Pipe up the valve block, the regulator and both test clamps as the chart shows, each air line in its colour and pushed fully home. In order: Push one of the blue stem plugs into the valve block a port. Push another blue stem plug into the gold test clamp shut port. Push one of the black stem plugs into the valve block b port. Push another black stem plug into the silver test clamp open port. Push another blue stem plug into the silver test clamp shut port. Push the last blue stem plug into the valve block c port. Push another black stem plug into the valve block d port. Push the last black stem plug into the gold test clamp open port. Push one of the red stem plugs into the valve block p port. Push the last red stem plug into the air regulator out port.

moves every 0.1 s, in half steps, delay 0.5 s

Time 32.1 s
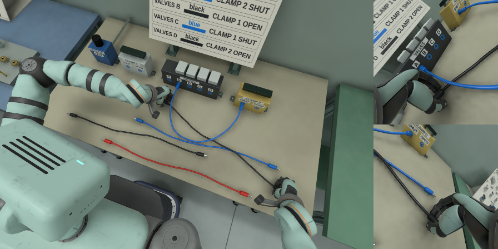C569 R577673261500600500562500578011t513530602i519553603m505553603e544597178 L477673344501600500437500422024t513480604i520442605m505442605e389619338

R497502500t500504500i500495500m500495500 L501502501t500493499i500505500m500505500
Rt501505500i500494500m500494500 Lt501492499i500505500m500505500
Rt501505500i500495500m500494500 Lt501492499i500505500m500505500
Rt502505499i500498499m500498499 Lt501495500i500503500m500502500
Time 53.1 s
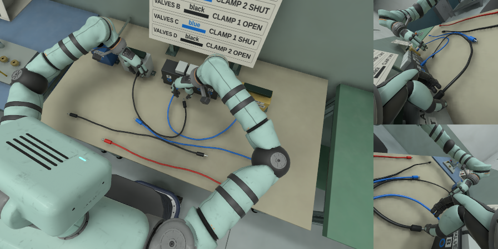C569 R495656342499600499405500532025t513520604i520558605m506558605e553623274 L448665373500600499406500535025t513479605i520442605m505442605e371632338

hold
hold
hold
R499498501500492500500
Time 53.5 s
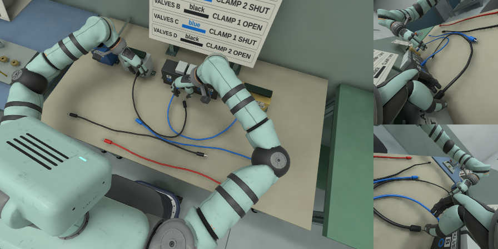C569 R495656342499600499405500532025t513520604i520558605m506558605e553623274 L448664373500600499406500535025t513479605i520442605m505442605e371632338

R499498504500482500500
R498498509500474500500
R498496511501470499500
R496496513503468500500
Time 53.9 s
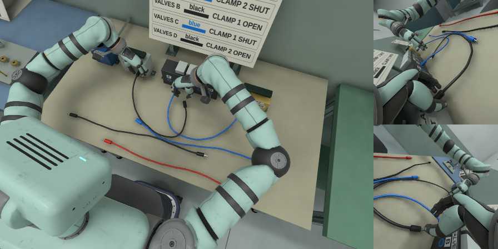C569 R495656342499600499405500532025t513520604i520558605m506558605e553623274 L448665373500600499406500535025t513479605i520442605m505442605e371632338

R498498511500466500500
R499498513501466499500
R498498511501468499500
R499498507501476499500
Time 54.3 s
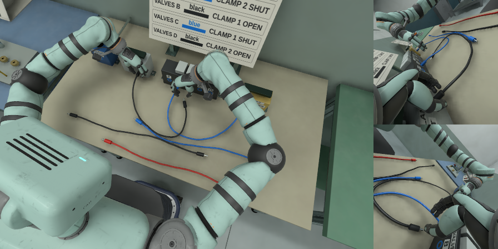C569 R495656344500600499402500517025t513520604i520558605m506558605e549624279 L448665373500600499406500535025t513479605i520442605m505442605e371632338

R499498504501486499500
R500496500500492500500e480512514
R501496499e486516509
hold
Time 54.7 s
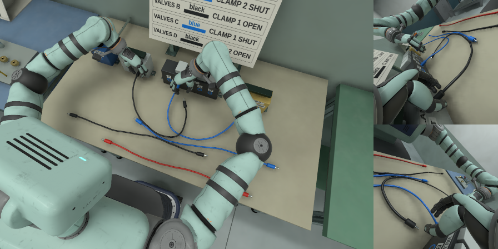C569 R495656347500600500400500492025t513520604i520558605m506558605e541625286 L448665373500600499406500535025t513479605i520442605m505442605e371632338

hold
hold
hold
R491498498
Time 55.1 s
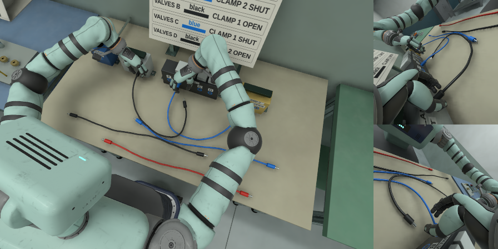C569 R495656348500600500402500481025t513520604i520558605m506558605e538627288 L448664373500600499406500535025t513479605i520442605m505442605e371631338

R486498501
R485496502
R487496502
hold
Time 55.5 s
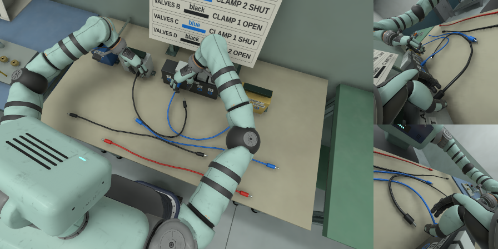C569 R495656348500600500402500481025t513520604i520558605m506558605e538627288 L448665373500600499406500535025t513479605i520442605m505442605e371632338

R497498497
hold
hold
R509506484
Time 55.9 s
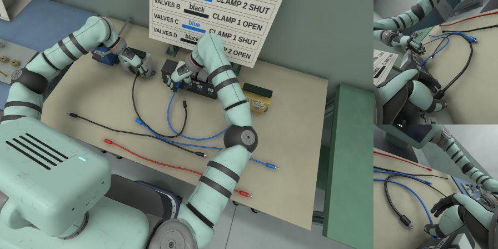C569 R492656349500600499402500481025t513520604i520558605m506558605e536627289 L448665373500600499406500535025t513479605i520442605m505442605e371632338

R517518469
R522534461
R523546459500500500500
R515550471
R506546484500500500500
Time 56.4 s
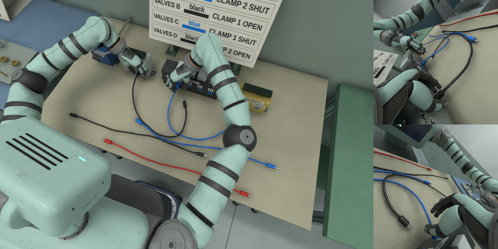C569 R492657349500600500402500481025t513520604i520558605m506558605e537628288 L448665373500600499406500535025t513479605i520442605m505442605e371632338

R502534491
R498520496
R498510496
hold
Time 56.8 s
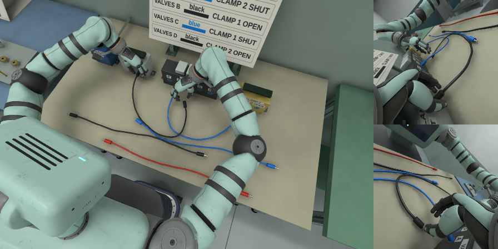C569 R497666341501600500402501482025t513520604i520558605m506558605e545634282 L448664373500600499406500535025t513479605i520442605m505442605e371632338

R500502497
hold
hold
Rt501505500i500496500m500496500
